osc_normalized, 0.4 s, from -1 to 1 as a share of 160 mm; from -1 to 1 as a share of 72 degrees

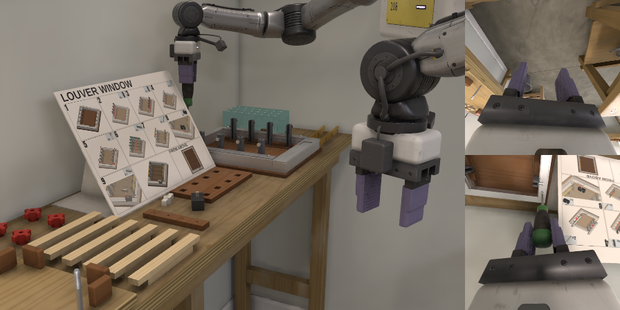R 500 -497 241, 2 2 -100, 27 96 3, 29. L 266 401 200, 0 1 -100, -57 82 0, 52. Base. Camera 527 1003 453, -10 -95 -28, -99 10 0

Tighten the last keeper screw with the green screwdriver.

[-0.008, 0.006, -0.009, -0.019, -0.012, 0.623, 0.59, 0.000, 0.000, 0.000, 0.000, 0.000, 0.000, -0.10, 0.000, 0.000, 0.000]
